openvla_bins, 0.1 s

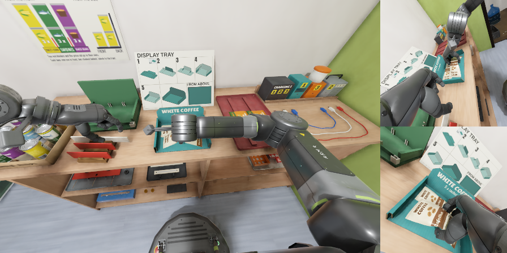R -40 42 555, -1 61 79, -7 -79 61, 42, tips 16 18 124, 21 75 126, 4 74 125, -13 70 122, -28 71 109. L -261 25 417, 12 59 80, -81 52 -27, 29, tips 15 -16 124, 15 -77 125, 7 -44 74, -10 -41 66, -22 -39 60. Base. Head -5 44. Camera 495, 1 -67 -74

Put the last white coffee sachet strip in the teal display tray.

128 131 131 129 129 127 107 128 128 128 128 128 128 128 128 128 128 128 128 128 128 128 128 128 128 128 128 128 78 128 128 128 128 128 128 128 128 128 128 128 128 128 128 128 128 128 128 128 128
